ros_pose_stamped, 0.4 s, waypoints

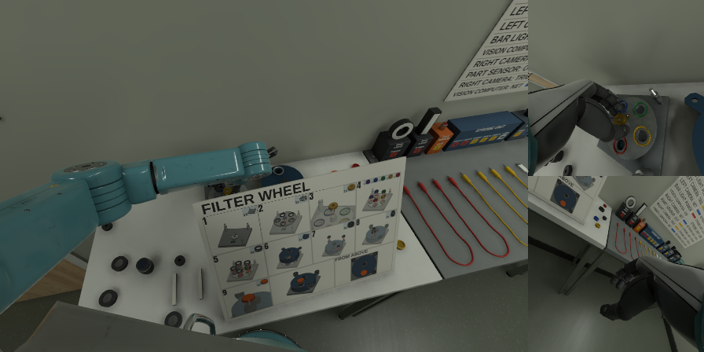R 142 -466 86, 0 0 -100, 100 0 0, 44, tips 15 17 124, 24 76 126, 7 77 125. L 488 188 50, 1 0 -100, -31 -95 0, 29, tips 15 -25 124, 24 -68 126, 7 -69 125. Base. Head 10 52. Camera 122 13 618, 60 11 -79, 18 -98 0
right_pose: {position: {x: 0.1419, y: -0.4660, z: 0.0860}, orientation: {x: 0.707, y: 0.707, z: 0.001, w: 0.001}}
right_gripper: {position: 0.0441}
right_thumb: {thumb_x: 0.0153, thumb_y: 0.0172, thumb_z: 0.1244}
right_index: {index_x: 0.0239, index_y: 0.0759, index_z: 0.1256}
right_middle: {middle_x: 0.0069, middle_y: 0.0766, middle_z: 0.1254}
left_pose: {position: {x: 0.4885, y: 0.1882, z: 0.0503}, orientation: {x: 0.988, y: -0.156, z: 0.003, w: 0.001}}
left_gripper: {position: 0.0286}
left_thumb: {thumb_x: 0.0150, thumb_y: -0.0250, thumb_z: 0.1242}
left_index: {index_x: 0.0242, index_y: -0.0683, index_z: 0.1255}
left_middle: {middle_x: 0.0067, middle_y: -0.0689, middle_z: 0.1253}
base: {forward: 0.0000, left: 0.0000, turn_left: 0.000}
head: {pan: 0.181, tilt: 0.909}

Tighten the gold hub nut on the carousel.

right_pose: {position: {x: 0.1419, y: -0.4659, z: 0.0860}, orientation: {x: 0.707, y: 0.707, z: 0.001, w: 0.001}}
right_gripper: {position: 0.0443}
right_thumb: {thumb_x: 0.0152, thumb_y: 0.0179, thumb_z: 0.1244}
right_index: {index_x: 0.0239, index_y: 0.0761, index_z: 0.1256}
right_middle: {middle_x: 0.0070, middle_y: 0.0767, middle_z: 0.1254}
left_pose: {position: {x: 0.4860, y: 0.1863, z: 0.0492}, orientation: {x: 1.000, y: -0.015, z: -0.001, w: -0.002}}
left_gripper: {position: 0.0279}
left_thumb: {thumb_x: 0.0149, thumb_y: -0.0253, thumb_z: 0.1241}
left_index: {index_x: 0.0244, index_y: -0.0690, index_z: 0.1257}
left_middle: {middle_x: 0.0067, middle_y: -0.0690, middle_z: 0.1253}
